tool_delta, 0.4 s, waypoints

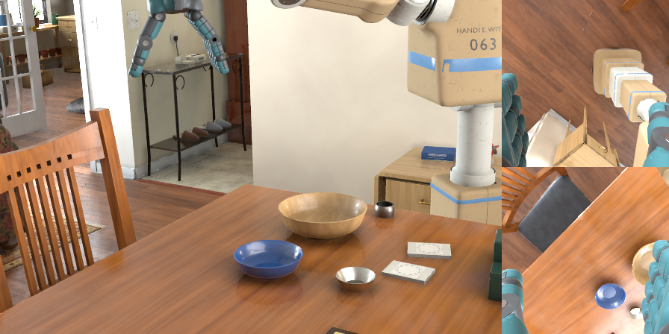R -170 254 1636, 0 100 0, 97 0 22, 156, tips 0 -96 181, 43 93 184, 14 93 184, -14 93 184, -43 93 184. L 1015 208 1857, 1 100 0, -98 1 -22, 156, tips 0 97 180, 43 -93 183, 14 -93 183, -14 -93 183, -43 -93 183. Camera 641, -1 29 96, 100 4 0

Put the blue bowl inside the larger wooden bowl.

R494503507500499496500t500505500i500495500m500495500r500495500l500495500 L500500499500500500500
